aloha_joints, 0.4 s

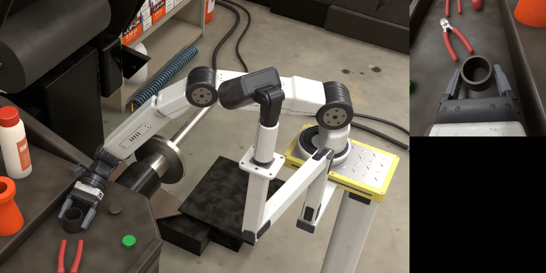R joints -25 80 61 89 56 45, 604 409 860, -5 90 -44, 100 6 0, 58. Camera -111 1168 2028, 33 -68 -65, -88 -47 5
[-0.444, 1.390, 1.060, 1.548, 0.985, 0.792, 0.86]

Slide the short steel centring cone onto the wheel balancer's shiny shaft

[-0.431, 1.315, 1.132, 1.536, 0.992, 0.795, 0.71]
